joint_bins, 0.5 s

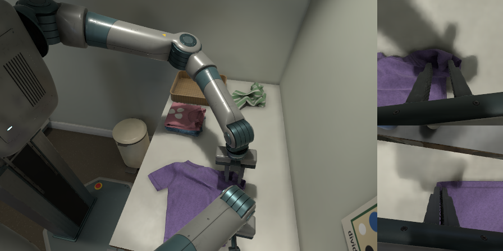R joints 72 20 -94 71 -103 75 -36, 687 -110 28, 0 0 -100, -100 1 0, 3. L joints 75 19 -99 71 76 -69 -34, 706 103 29, 8 0 -100, 100 -1 8, 34. Torso joints 779. Base. Camera 624 -321 772, -13 66 -74, 98 19 -1

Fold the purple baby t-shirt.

128 128 128 128 128 128 128 4 129 127 125 127 129 130 129 62 128 128 128 128
